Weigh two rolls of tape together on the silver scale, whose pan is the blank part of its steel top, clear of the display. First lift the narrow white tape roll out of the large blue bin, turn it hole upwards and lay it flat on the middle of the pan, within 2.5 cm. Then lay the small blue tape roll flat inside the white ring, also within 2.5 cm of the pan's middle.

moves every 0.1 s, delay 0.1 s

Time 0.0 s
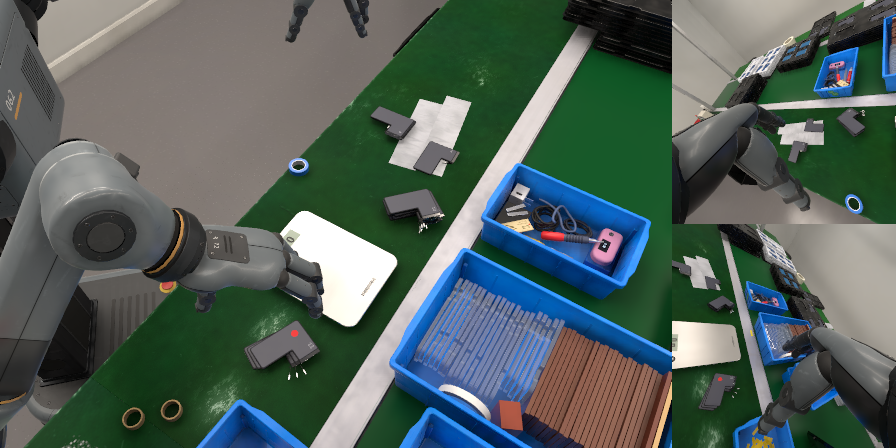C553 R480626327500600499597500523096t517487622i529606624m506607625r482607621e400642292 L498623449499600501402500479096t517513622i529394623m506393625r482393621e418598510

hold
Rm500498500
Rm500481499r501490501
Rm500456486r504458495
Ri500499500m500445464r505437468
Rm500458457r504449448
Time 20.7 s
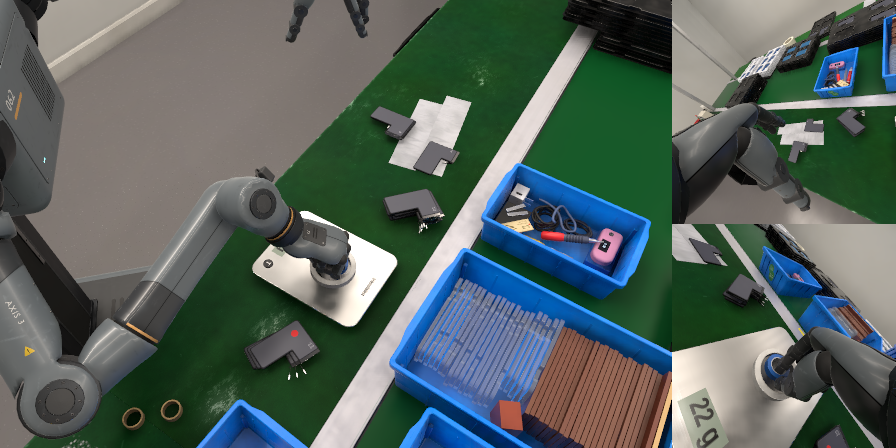C553 R498692377502600501600498495000t516538623i524555625m506545563r486543557e414665311 L498623449499600501402500479096t517513622i529394623m506393625r482393621e418598510

hold
hold
Rt502506499i499494498
R501500500t501500500i500499500
Rt500499500i500501500e502497498
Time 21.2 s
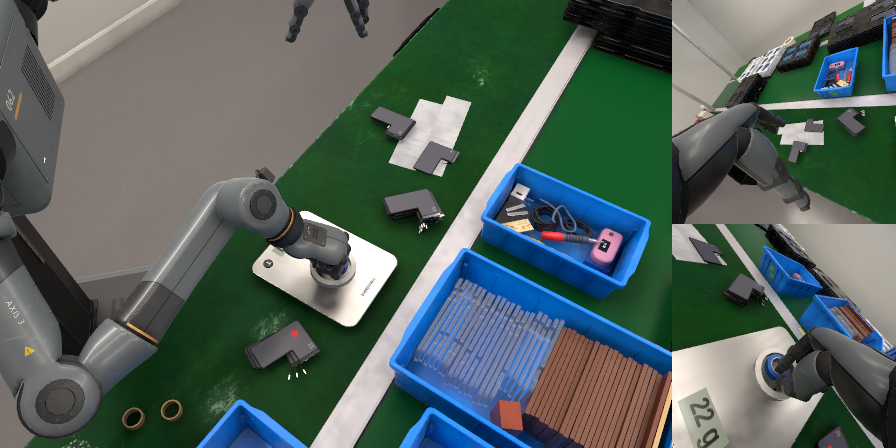C553 R498692377502600501600498495000t516538624i524556626m506545563r486543557e414665311 L498623449499600501402500479096t517513622i529394623m506393625r482393621e418598510

R501500500t500499500i500501500
Rt500498500i500502500
R500499500t500497500i500503500
R500496500t500496499i500504499
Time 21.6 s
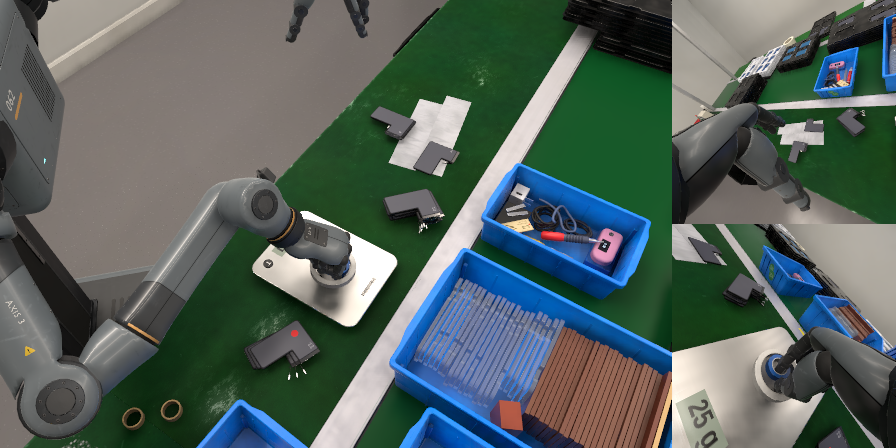C553 R499692377502600501600498495000t515535624i525559626m506545563r486543557e414665311 L498623449499600501402500479096t517513622i529394623m506393625r482393621e418598510

R500491500t501497500m500499504r500499503
R500484500i500501500m500499505r500499505
R500477500m500499507r500498506
R499471500m500500506r500499505
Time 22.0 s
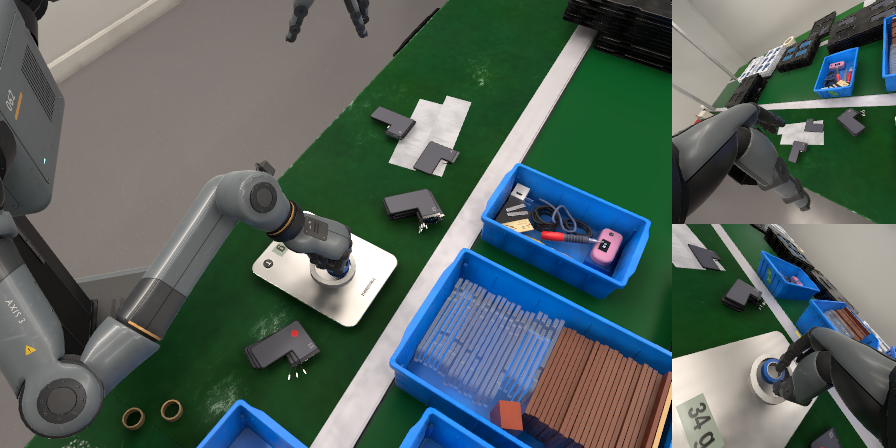C553 R499685377502600502600498495004t516532624i525561625m506544568r487541561e416663311 L498623449499600501402500479096t517513622i529394623m506393625r482393621e418598510

R499470500m500500506r500499504
R499481500r500499503
hold
Rm500500501r500500501
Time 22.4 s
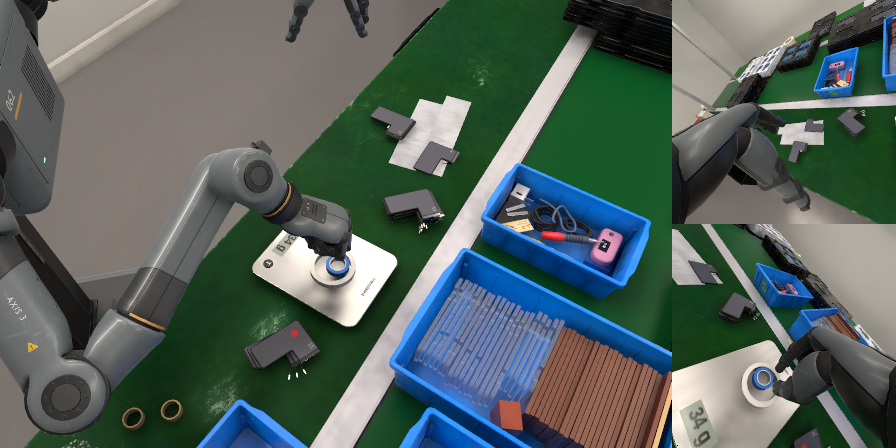C553 R499677377502600502600498495003t516532624i525561625m506543574r487540566e419661311 L498623449499600501402500479096t517513622i529394623m506393625r482393621e418598510

Rr500500501
R499498499t500498500i500502500
R497491495t501493500i501507500
R494483491t500487500i501513500
R491478488t500483500i501516500
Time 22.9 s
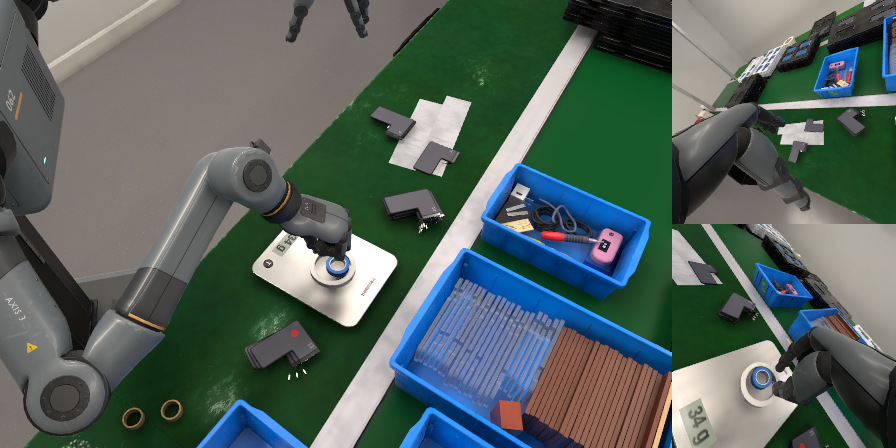C553 R498674376502600501600498495009t517528624i525565625m506543575r487540567e418660310 L498623449499600501402500479096t517513622i529394623m506393625r482393621e418598510

R490475486t500482500i502517500
R490474486t500482500i501517500
R490475486t500482500i501518500e497490491
R492480489t500482499i501518499
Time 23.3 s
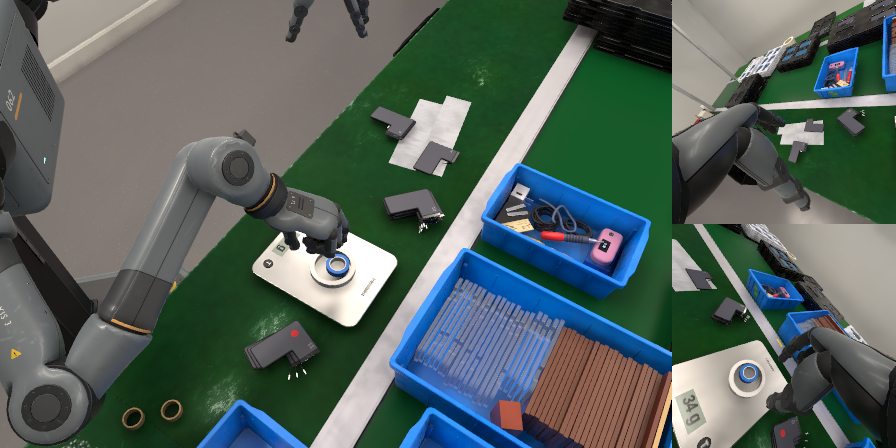C553 R493663370503600502600497495042t517506624i527587626m506543575r487540567e417657306 L498623449499600501402500479096t517513622i529394623m506393625r482393621e418598510

R495485492t501483498i502516498
R498492496
Rt500495499
hold
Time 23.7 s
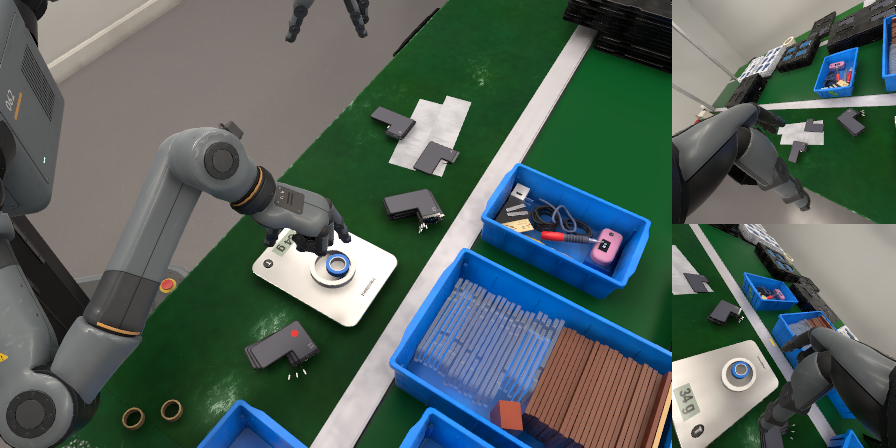C553 R491658367502600502600498495070t517488622i529606624m506543575r487540567e416656305 L498623449499600501402500479096t517513622i529394623m506393625r482393621e418598510

hold
hold
hold
hold
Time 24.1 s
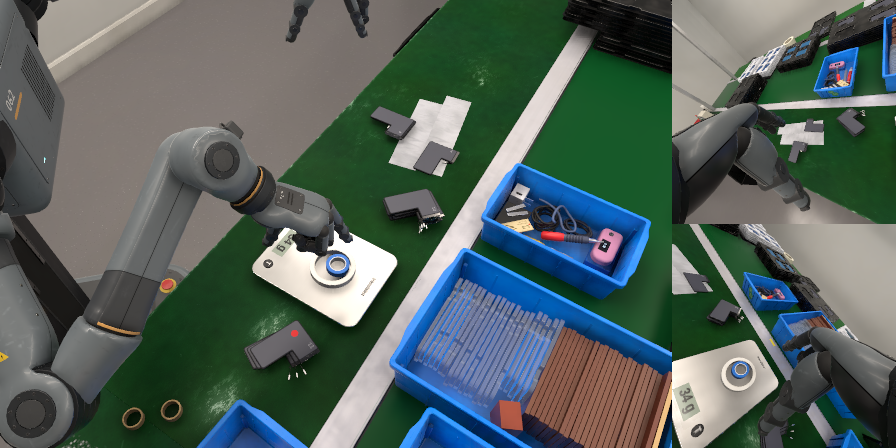C553 R492658367502600501600498495071t517487622i529606624m506543575r487540567e417656305 L498623449499600501402500479096t517513622i529394623m506393625r482393621e418598510

hold
hold
hold
hold
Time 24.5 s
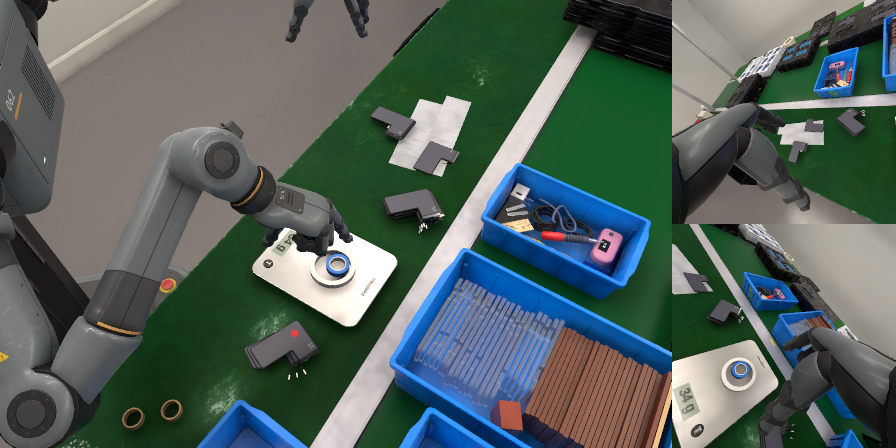C553 R492658367502600501600498495071t517487622i529606624m506543575r487540567e417656305 L498623449499600501402500479096t517513622i529394623m506393625r482393621e418598510

done
